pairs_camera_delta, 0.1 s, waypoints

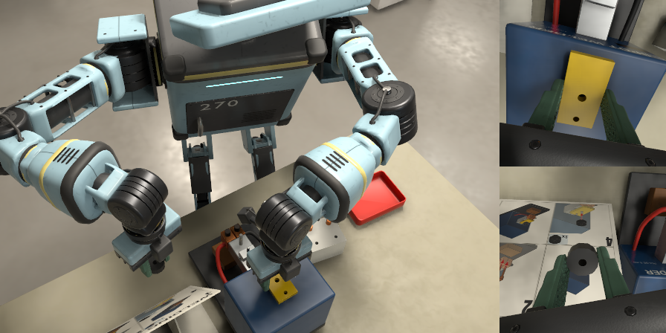R -175 177 923, -3 62 79, 67 -57 47, 33. L 51 216 971, -2 61 79, 85 -41 33, 43. Base. Camera 1091, 2 -62 -79

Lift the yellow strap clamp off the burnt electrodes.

R: position x=+0 y=+0 z=+0 grip=-9 | L: position x=+0 y=+4 z=+5 rotation rx=-0.2 ry=+0.0 rz=+0.0 grip=-9 | base forward=+0 left=+0 turn_left=+0.0
